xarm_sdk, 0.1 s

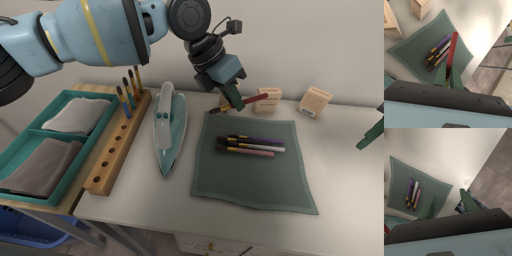R 420 -285 1012, 0 0 -100, -79 -62 0, 56. L 537 -40 996, -2 -55 -84, -78 -51 35, 11. Base. Head 9 49. Camera 201 12 1279, 65 10 -75, 15 -99 0
right.set_servo_cartesian([420.1, -285.2, 1011.6, -179.8, 0.0, -51.7])
right.set_gripper_position(434)
left.set_servo_cartesian([536.8, -40.2, 995.7, 157.2, -24.9, -46.8])
left.set_gripper_position(85)
base.move(0.0, 0.0, 0.0)
head.move(8.7, 48.6)

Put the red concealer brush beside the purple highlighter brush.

right.set_servo_cartesian([420.2, -285.3, 1011.1, -179.9, 0.0, -51.7])
left.set_servo_cartesian([545.4, -57.4, 981.9, 163.0, -26.7, -56.9])
left.set_gripper_position(55)
head.move(8.9, 48.6)
